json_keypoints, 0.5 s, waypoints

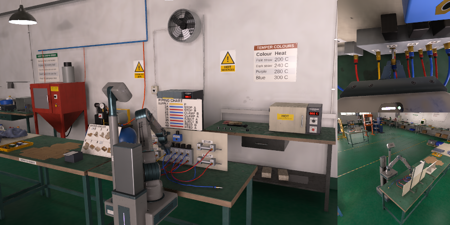R 630 209 935, 49 0 -87, 0 -100 0, 13. Base. Camera -1289 -938 1625, 85 50 -16, 50 -86 -3
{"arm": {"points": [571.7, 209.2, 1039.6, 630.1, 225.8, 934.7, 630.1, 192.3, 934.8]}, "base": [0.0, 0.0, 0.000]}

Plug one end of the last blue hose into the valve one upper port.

{"arm": {"points": [581.1, 209.5, 1039.6, 639.5, 219.4, 934.7, 639.5, 199.4, 934.8]}}
